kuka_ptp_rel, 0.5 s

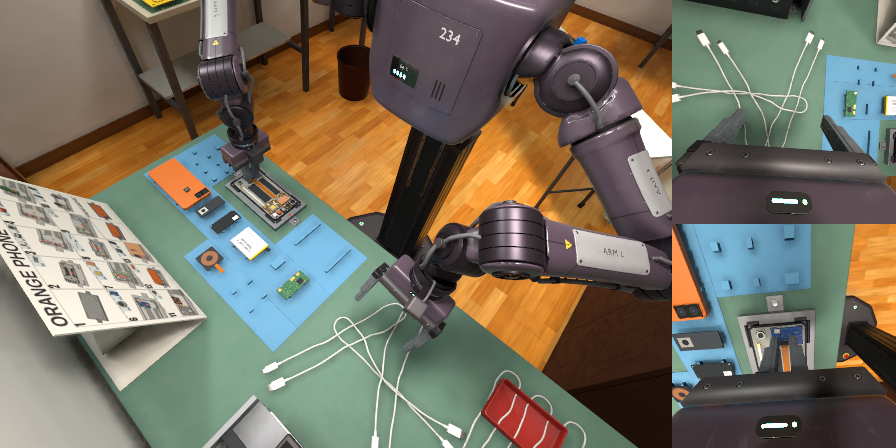R joints 90 68 -114 120 -69 -12 49, 364 -281 31, 1 0 -100, -100 -1 -1, 14. L joints 32 61 -31 126 -84 -29 134, 451 223 126, 39 -15 -91, -3 -99 15, 110. Torso joints 746. Base. Camera 676 269 719, -43 -35 -83, -69 72 6

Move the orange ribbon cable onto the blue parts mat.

R: PTP_REL {A1 0.19, A2 0.06, A3 0.23, A4 0.24, A5 -0.38, A6 0.17, A7 0.23}
R: GRIP(0.0)
